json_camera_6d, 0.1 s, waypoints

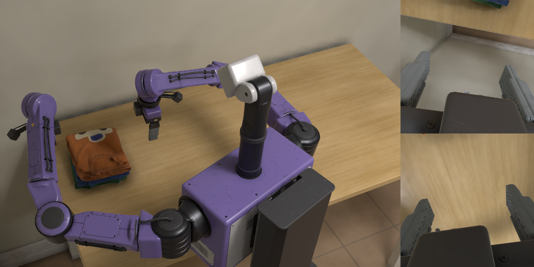R -167 -30 1831, -11 56 82, -35 -79 50, 92. L -466 44 1743, -10 56 82, 35 80 -50, 89. Base. Camera 1466, 3 -71 -70
{"right": {"position": [-0.167, -0.030, 1.831], "rotation": [-0.931, 0.235, -0.280, -0.350, -0.793, 0.498], "gripper": 0.092}, "left": {"position": [-0.466, 0.044, 1.743], "rotation": [0.932, -0.237, 0.276, 0.349, 0.795, -0.496], "gripper": 0.089}, "base": [0.000, 0.000, 0.000]}

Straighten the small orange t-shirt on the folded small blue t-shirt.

{"right": {"position": [-0.179, -0.033, 1.838], "rotation": [-0.931, 0.233, -0.281, -0.348, -0.798, 0.492], "gripper": 0.076}, "left": {"position": [-0.464, 0.038, 1.755], "rotation": [0.931, -0.237, 0.279, 0.350, 0.797, -0.491], "gripper": 0.076}, "base": [0.000, 0.000, 0.000]}
